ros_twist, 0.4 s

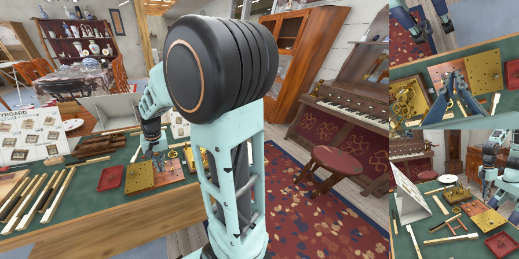R 424 107 113, 0 0 -100, 6 100 0, 6. Base. Camera 2 103 603, 76 -30 -58, -37 -93 0

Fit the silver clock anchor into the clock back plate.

twist: {linear: {x: 0.033, y: -0.027, z: 0.132}, angular: {x: -0.02, y: 0.00, z: 0.00}}
gripper: {position: 0.000}
cmd_vel: {linear: {x: 0.000, y: 0.000}, angular: {z: 0.000}}
